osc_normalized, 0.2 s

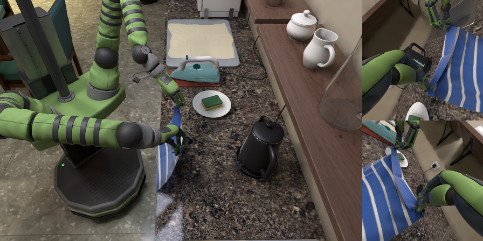R 718 76 205, 25 20 -95, -1 98 20, 0, tips 15 36 146, 23 48 143, 6 50 143. L 552 246 203, 21 25 -95, -98 3 -21, 0, tips 14 -38 145, 22 -42 143, 6 -45 144. Camera 1096 -303 991, -45 47 -76, 72 70 1

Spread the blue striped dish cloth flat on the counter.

[0.086, 0.078, -0.056, 0.022, -0.025, -0.001, 1.00, 0.000, 0.000, 0.000, 0.000, 0.000, 0.000, 0.000, 0.000, 0.000, 0.087, 0.085, -0.056, 0.023, -0.017, 0.000, 1.00, 0.000, 0.000, 0.000, 0.000, 0.000, 0.000, 0.000, 0.000, 0.000]
